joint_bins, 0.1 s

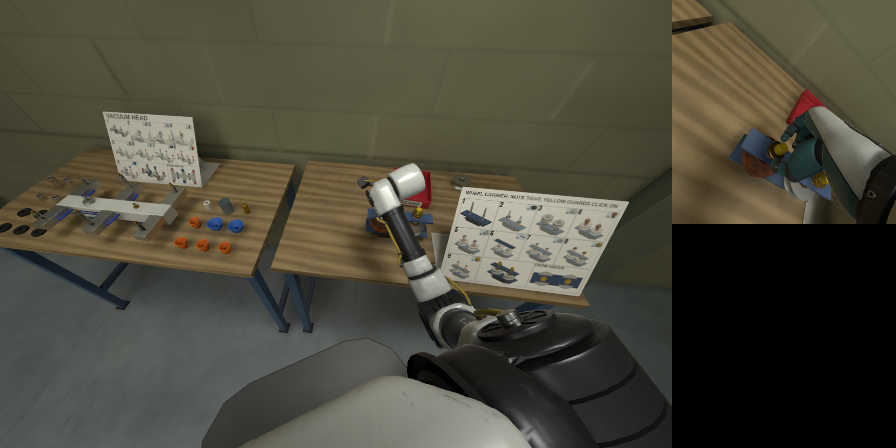R joints 16 22 104 4 -86 29, 498 -386 139, 0 0 -100, 88 -47 0, 17, tips 15 25 124, 15 70 125, 6 43 74, -10 40 66, -21 39 60. Torso joints 443. Base. Head -22 50. Camera 63 -33 692, 59 -24 -77, -37 -93 0

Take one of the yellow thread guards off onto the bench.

128 128 128 128 128 128 46 128 128 128 128 128 128 128 128 128 128 128 128 128 128 128 128 128 128 128 128 128
